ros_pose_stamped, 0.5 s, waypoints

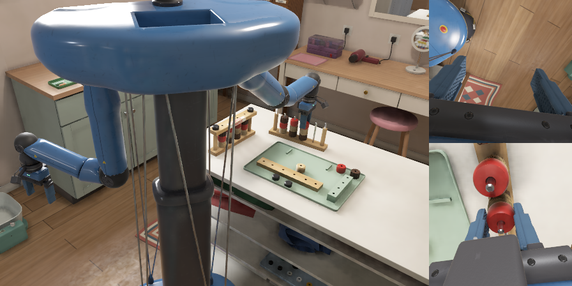R 442 -696 900, 0 0 -100, 64 -77 0, 38. L 220 471 864, 0 0 -100, 64 77 0, 94. Base. Camera -1007 152 1768, 82 -23 -52, -26 -97 2
right_pose: {position: {x: 0.4417, y: -0.6963, z: 0.9003}, orientation: {x: -0.940, y: -0.342, z: 0.000, w: 0.000}}
right_gripper: {position: 0.0377}
left_pose: {position: {x: 0.2197, y: 0.4714, z: 0.8639}, orientation: {x: 0.343, y: 0.939, z: 0.000, w: 0.001}}
left_gripper: {position: 0.0940}
base: {forward: 0.0000, left: 0.0000, turn_left: 0.000}

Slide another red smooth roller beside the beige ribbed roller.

right_pose: {position: {x: 0.4419, y: -0.6960, z: 0.8962}, orientation: {x: -0.940, y: -0.342, z: 0.000, w: 0.000}}
right_gripper: {position: 0.0538}
left_pose: {position: {x: 0.2195, y: 0.4718, z: 0.8638}, orientation: {x: 0.343, y: 0.939, z: 0.000, w: 0.001}}
base: {forward: -0.0001, left: 0.0000, turn_left: 0.000}
